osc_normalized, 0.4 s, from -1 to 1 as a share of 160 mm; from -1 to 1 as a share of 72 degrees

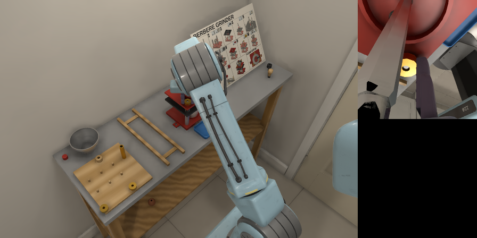R 551 -238 950, 0 0 -100, -69 -72 0, 25. Base. Camera 19 331 1705, 49 -46 -74, -69 -73 0

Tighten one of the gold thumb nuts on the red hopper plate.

[-0.002, 0.001, 0.001, 0.000, 0.000, -0.002, -0.04, 0.000, 0.000, 0.000]
